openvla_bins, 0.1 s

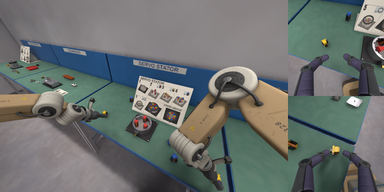R 315 343 420, 64 65 41, -10 60 -80, 35, tips 0 -26 146, 0 26 147. L -270 121 608, 10 21 97, 99 9 -12, 38, tips 0 28 146, 0 -27 146. Base. Head -1 37. Camera 613, 0 -80 -60

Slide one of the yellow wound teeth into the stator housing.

131 131 130 128 128 128 71 128 128 128 128 128 128 128 128 128 128 128 128 78 128 128 128 128 128 128 128 128 128 128 128
